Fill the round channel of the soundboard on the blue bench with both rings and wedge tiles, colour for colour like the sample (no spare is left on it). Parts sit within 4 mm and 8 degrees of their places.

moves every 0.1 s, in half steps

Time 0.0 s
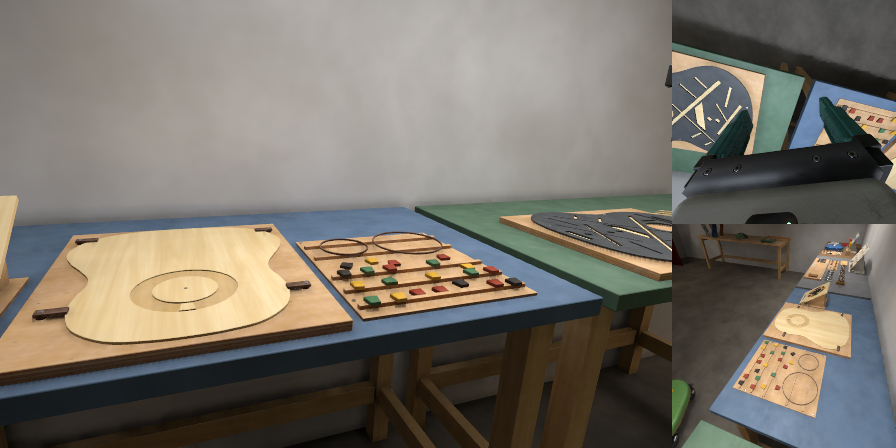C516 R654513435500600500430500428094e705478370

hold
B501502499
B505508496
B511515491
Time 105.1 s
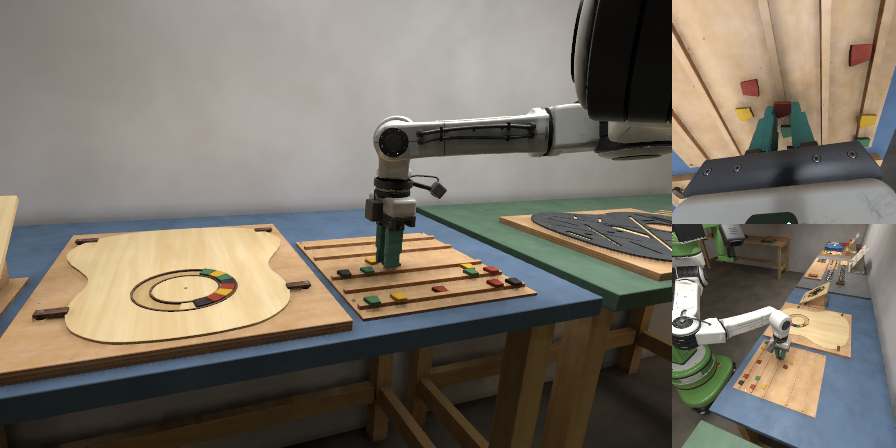C516 R530575438500600500537500407022e606505398

R457474489503506500500
R430474483503508500500e455488527
R407476479503508500500e432488537
R388480476503508500500e413498539
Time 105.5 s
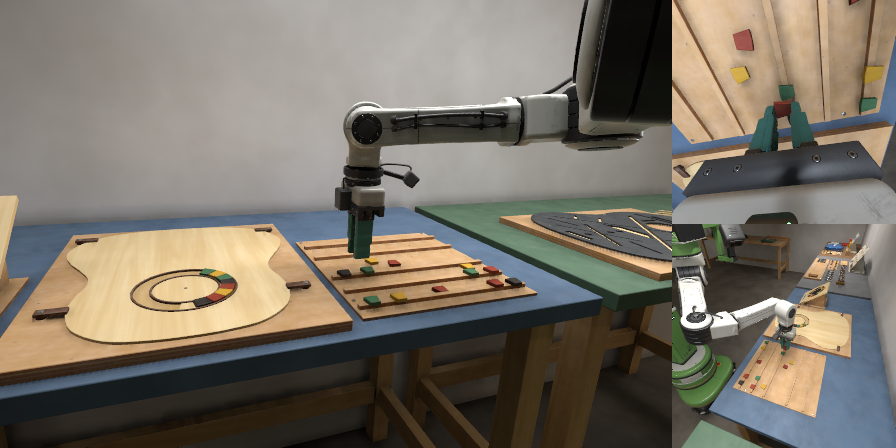C516 R513570434500600502531502405022e597503404

R378486477503508500500e403500537
R376492477504508502500e396504532
R374496475504508502500e391504526
R377498478504506502500e388506519
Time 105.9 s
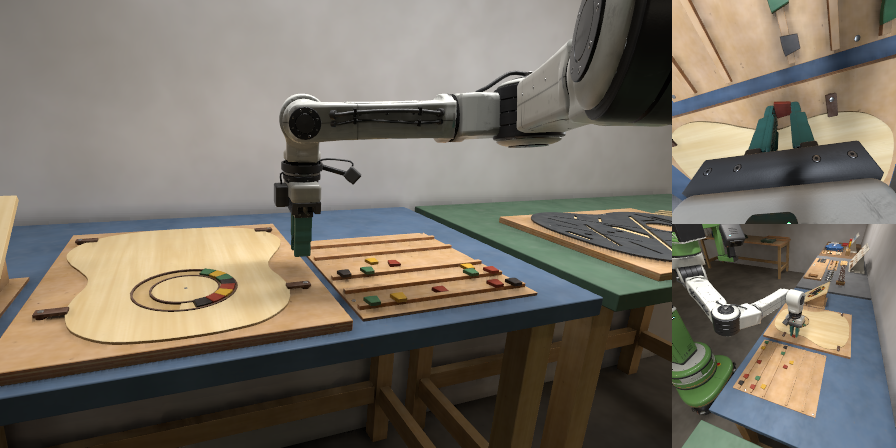C516 R487568429500600505526505403022e574504411

R377500481504506502500e387502512
R377504478503508503500e380506504
R374506475503508503500e381506496
R386506476504508502500e386504489
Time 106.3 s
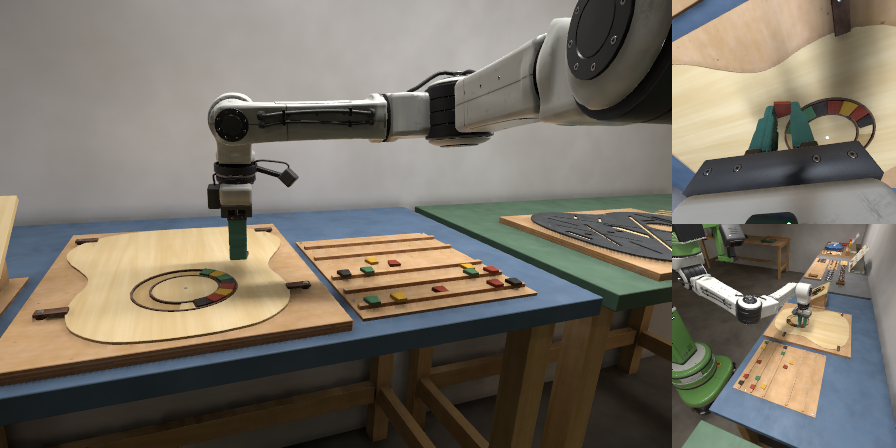C516 R460569424499600507520507402022e549505412

R402508480504508502500e401504484
R424510488504508502500
R444512492504506502500
R464512494504506502500
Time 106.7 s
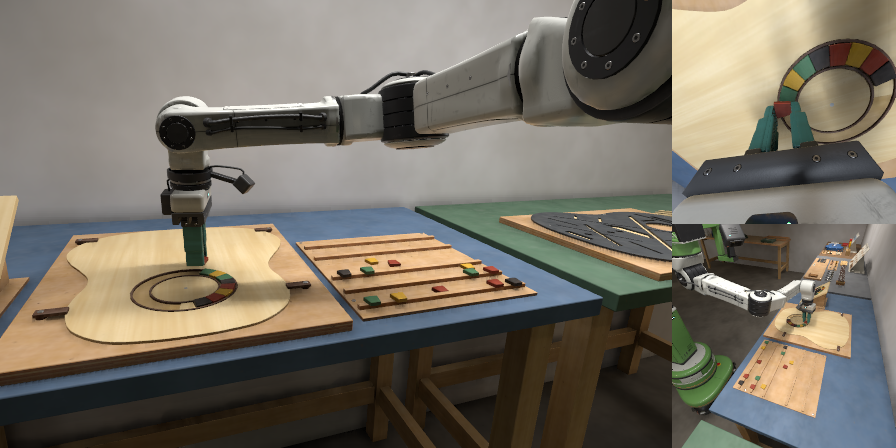C516 R446571421500600509515509402022e532506408

R481510496503508503500
R492506499
R498504501
hold
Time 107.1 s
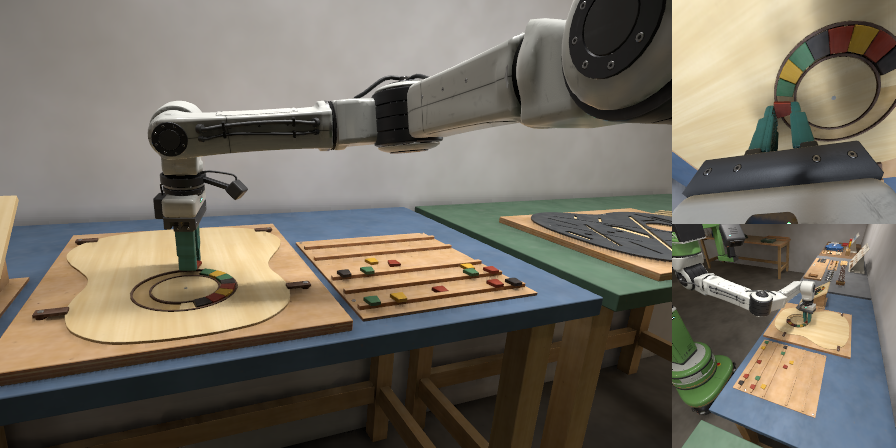C516 R443573421499599510512510401022e529507407

hold
hold
R502504499
R503508500502502499500
R503510500
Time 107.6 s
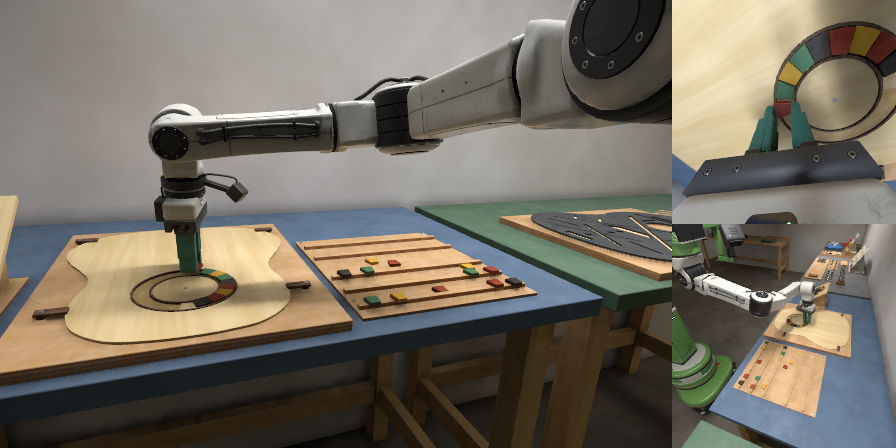C516 R443574421499599511511511401022e529508407

R502508499
R503504497500504500500
R503500497498506501500
R503502497493506501500
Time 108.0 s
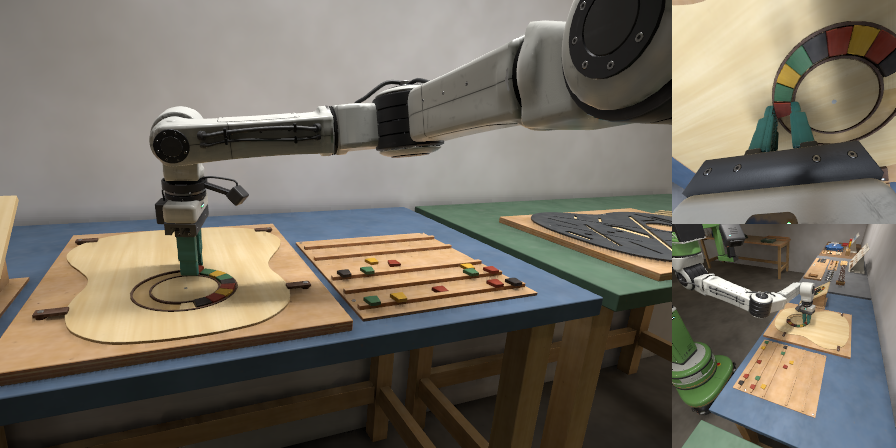C516 R444575421499600510508510401022e530509407

R503504497489506499500
R502504499486504499500
R501502502489502499500
hold
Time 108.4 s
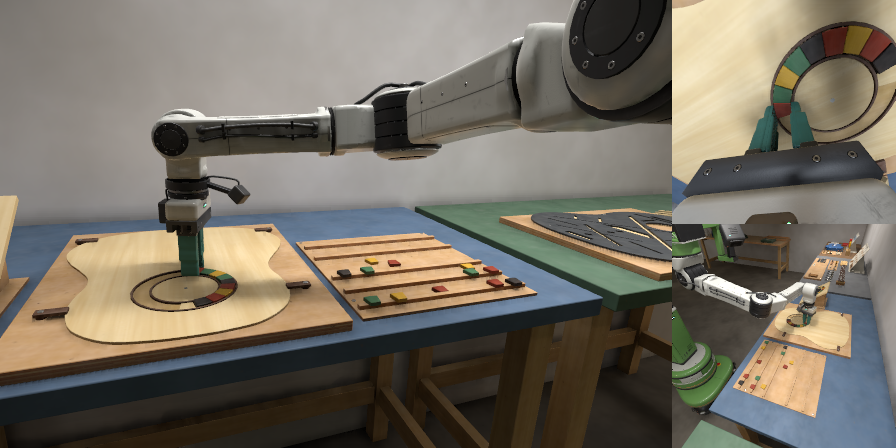C516 R444576421500600501506501400022e529510407

hold
hold
R500500500500500500514
R500500500500500500512
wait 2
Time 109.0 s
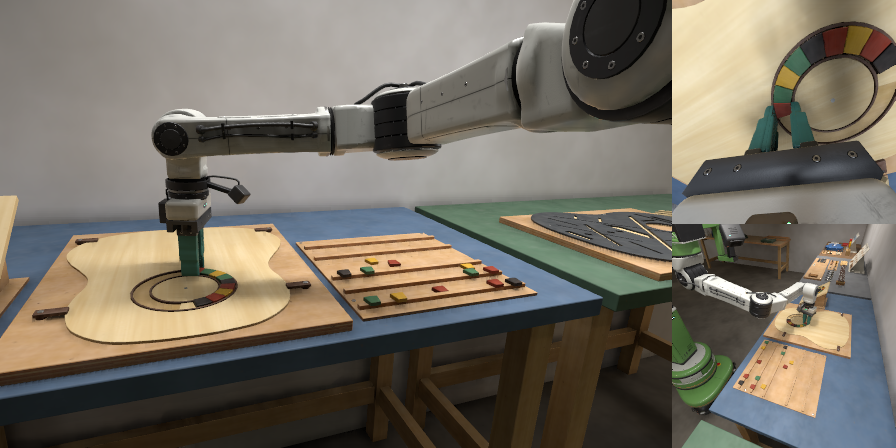C516 R444576421500600501506501400022e529510407

hold
hold
R500496500
R500486500
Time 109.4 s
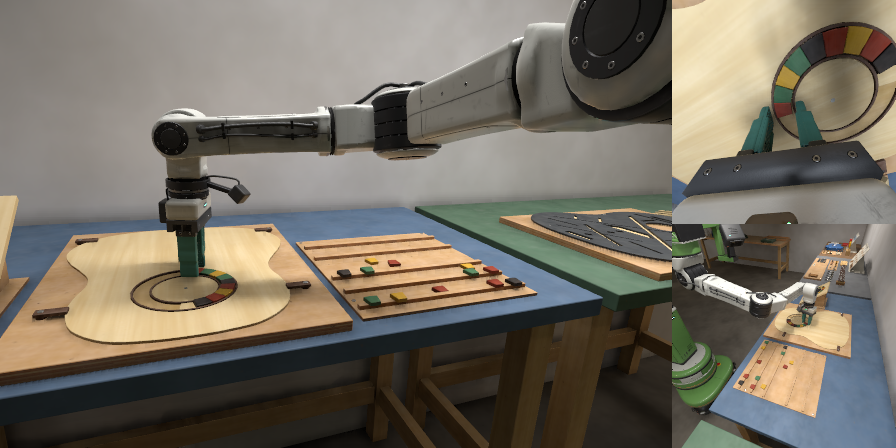C516 R444575421500600501506501400034e529510407

R510476505500496500500e511482507
R527470514500492500500e529478512
R552472521500490500500e554482517
R577474529500490500500e575486521
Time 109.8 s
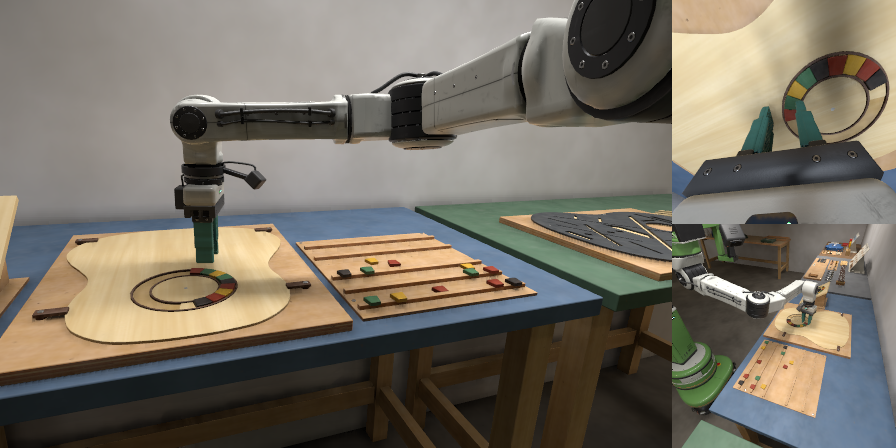C516 R452570424500600501511501401034e535506409

R596482537499490498500e594490518
R606488539499488498500e598492514
R609492539499488498500e600498507
R612496539500490500500e601498501
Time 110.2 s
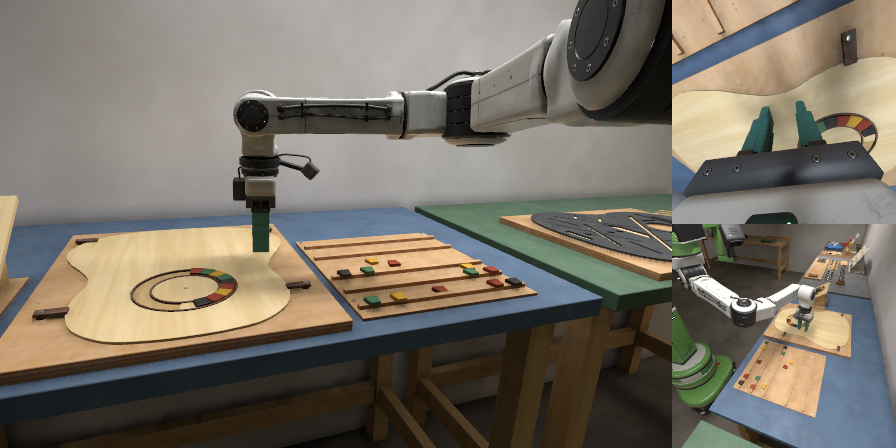C516 R475567433500600501520501402034e556505412

R610500541500490500500e598496496
R609500542499488498500e592494491
R610502543499488498500e588498486
R614506542499490498500e587498482
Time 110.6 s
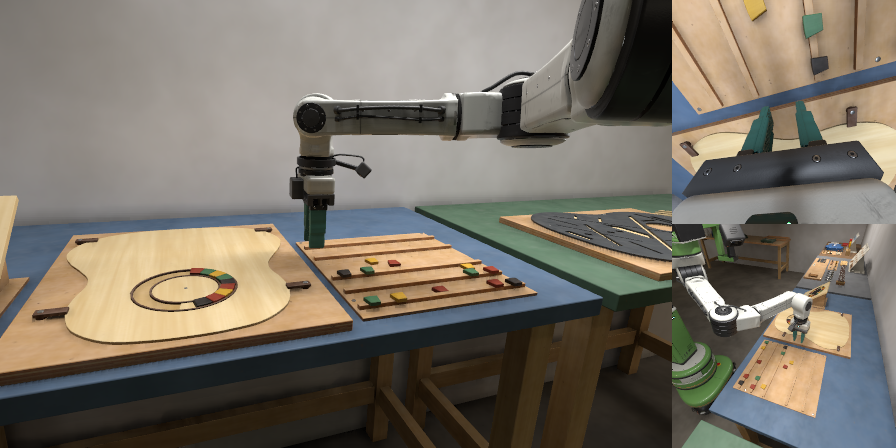C516 R498568442500600501528501404034e576504410

R610510541499490498500e581498478
R598514538500488500500e568500479
R582516533500488500500
R566514525500490500500
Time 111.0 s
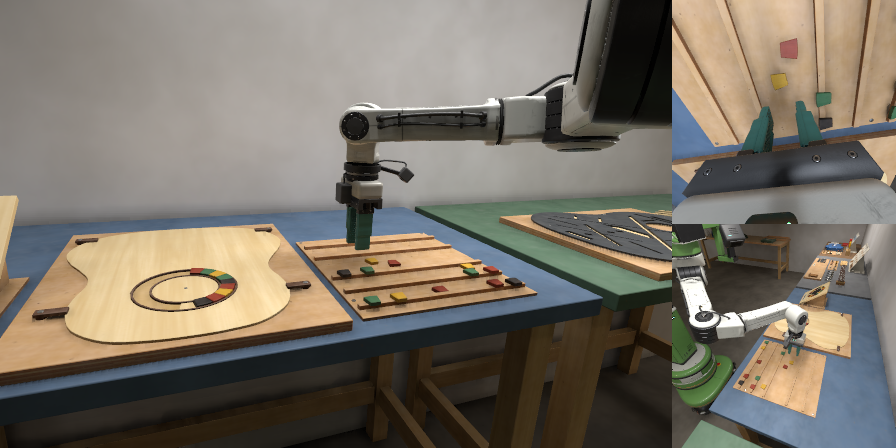C516 R518571450500600500536500407034e591504406

R545514517500490500500
R525512508499490498500
R511510504499492498500
hold
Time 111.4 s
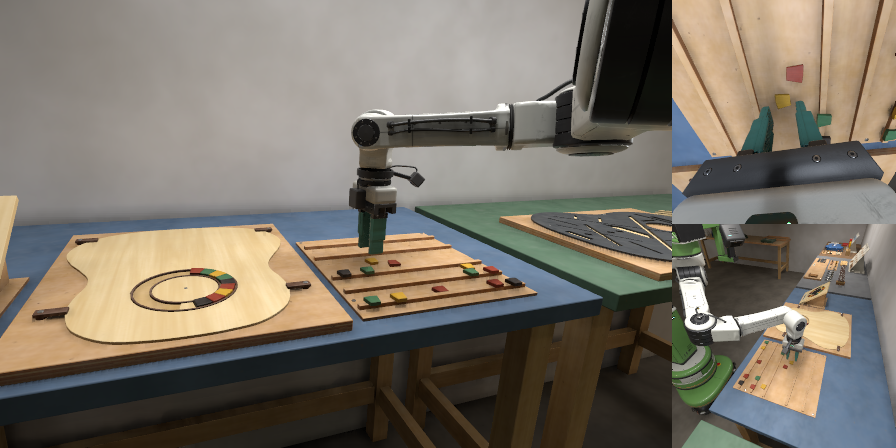C516 R523573451500600499541499409034e595505404

R500502500
hold
hold
hold
R500512500501498502500
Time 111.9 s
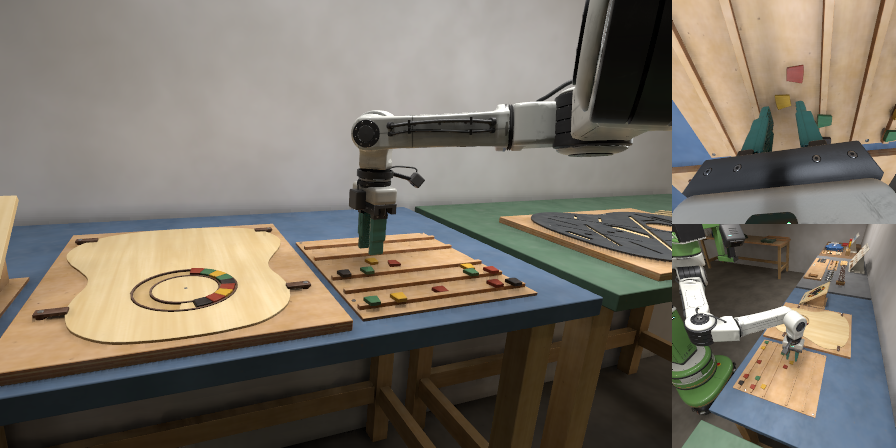C516 R523573451500600500542499409034e595506405

R499524498
R499528498
R500522500
R500512500
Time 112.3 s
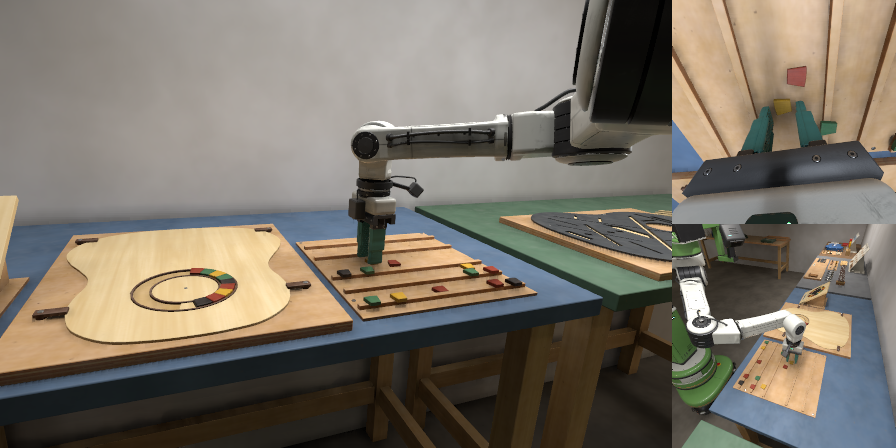C516 R523579451500600500542500409034e594509404

R500506500
hold
hold
R500500500500500500479
hold
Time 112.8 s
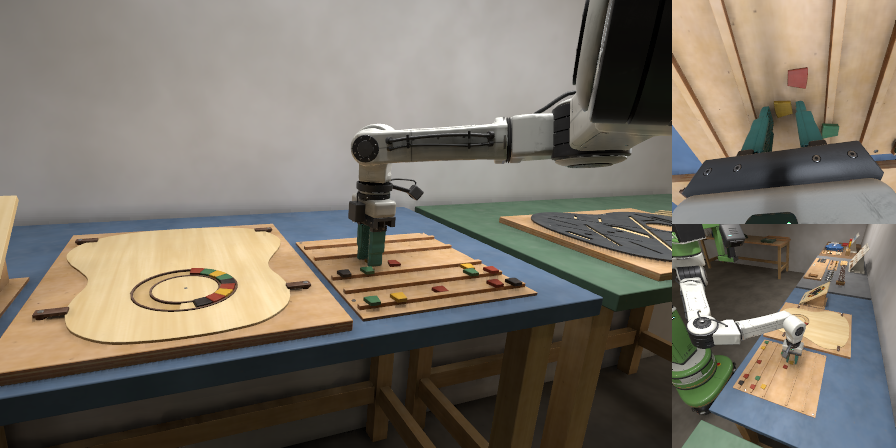C516 R523580451500600500542500409034e594509404

hold
hold
hold
hold
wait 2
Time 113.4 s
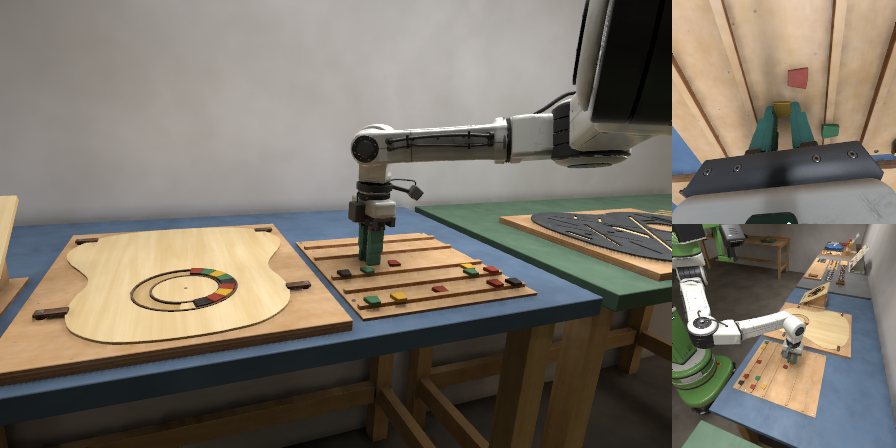C516 R523580451500600500542500409022e594509404

R500490497
R499478498e498484504
R493468495e495478507
R484464493e495476507
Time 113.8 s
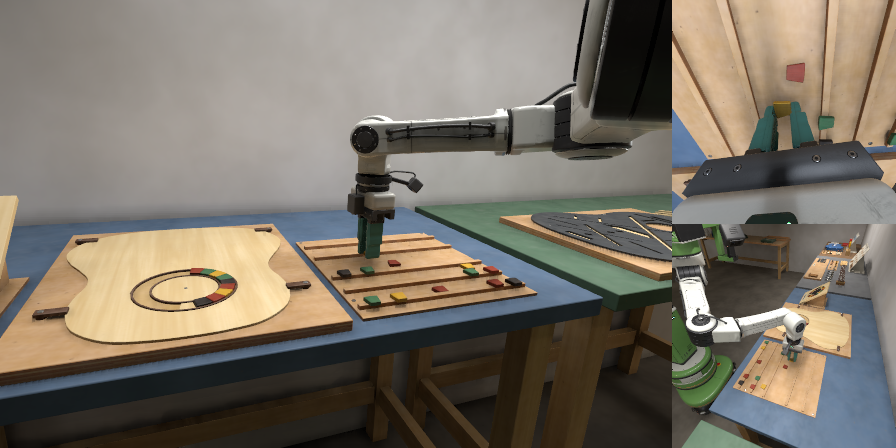C516 R522575451500600500542500409022e594507404

R460468484
R435472476502500499500
R412478467503500500500
R397480461504500502500e433492523
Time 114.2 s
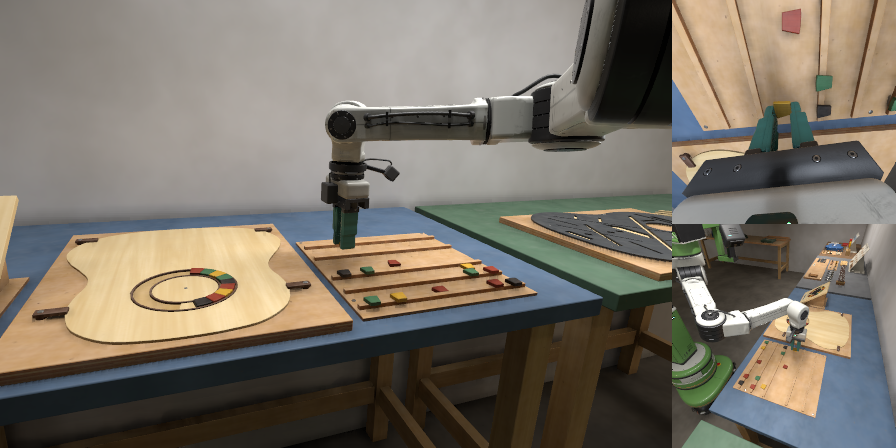C516 R510570446500600501542501409022e587504408

R391486458
R391488461503500503500
R394492461503500503500
R393492460e412498511
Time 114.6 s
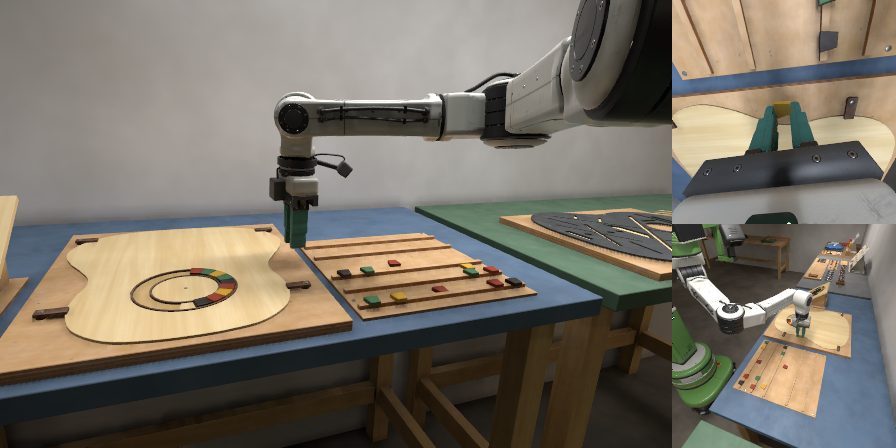C516 R484567436498600503542504409022e570504411

R391496458503500500500e409498506
R391500458504500502500e408496502
R393502457
R393502457503500503500
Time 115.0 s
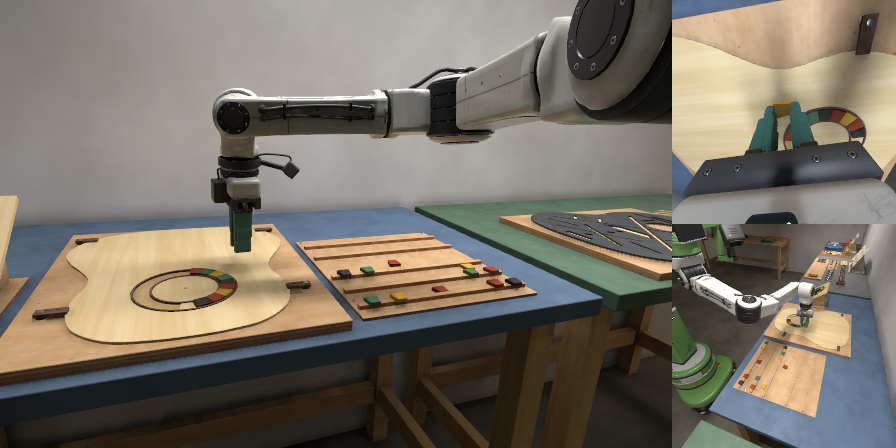C516 R460567427498600505542506410022e549504412

R397508459504500502500
R409512464504500502500e414506481
R426516471503500503500e432506481
R445516478503500503500e450506484
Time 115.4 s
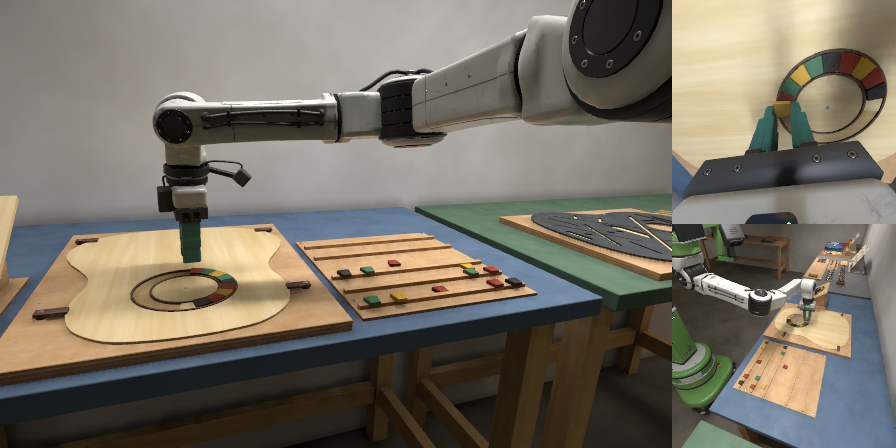C516 R442570420497600507542508410022e531505408

R464516486504500502500
R479512494
R492508499501500502500
R497504500
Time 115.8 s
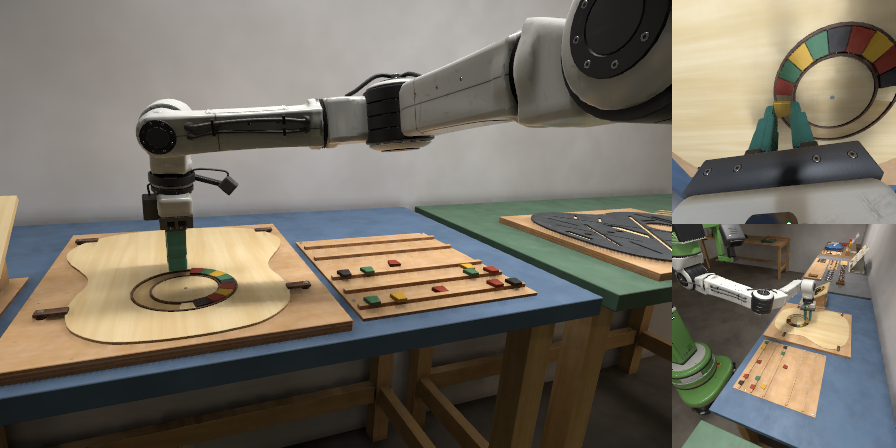C516 R438573419496600509542510410022e526507406

hold
hold
hold
R501504502500502500500
R503510503
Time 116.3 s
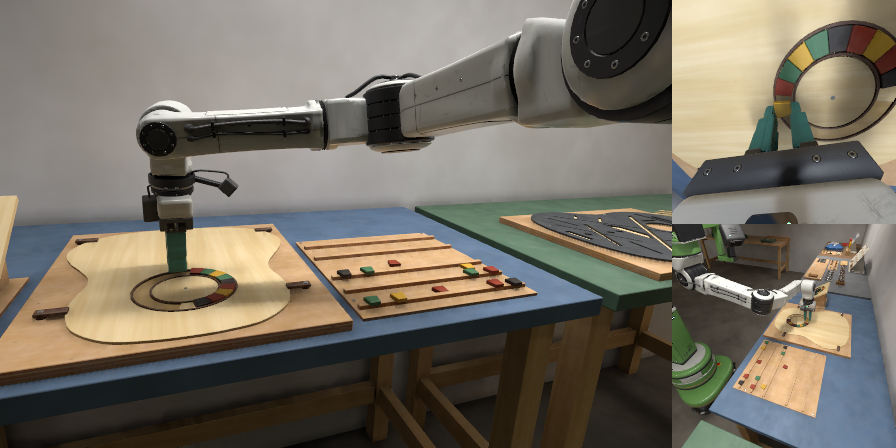C516 R438573419496600509541510409022e526507406

R503512503
R501508502
R502504499501504502500
R505502496500506500500
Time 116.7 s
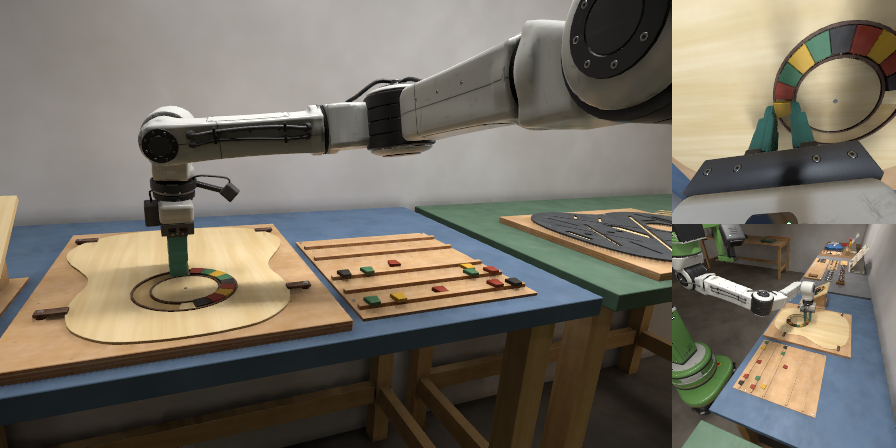C516 R438575419496599510540511409022e526509406

R506502498495506497500
R504502502488506495500
R501502502488504495500
R501502502492502496500
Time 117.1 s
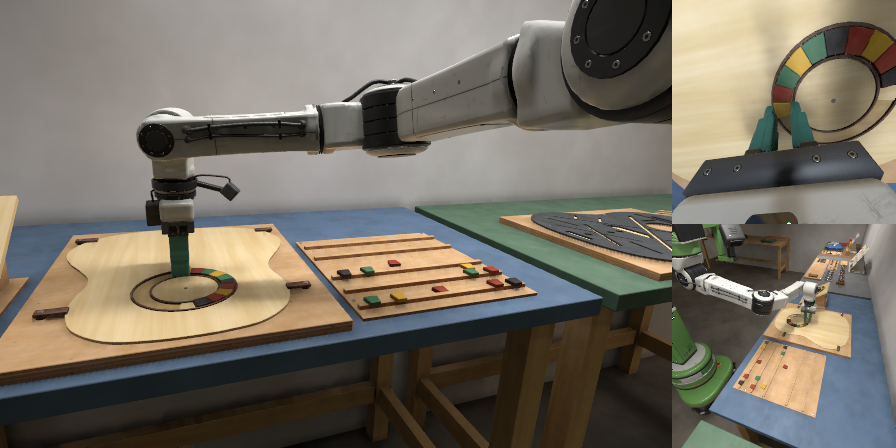C516 R439576419499600503537503407022e525509405

R500500500496500498500
R501500502497500500500
hold
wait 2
R500500500500500500514
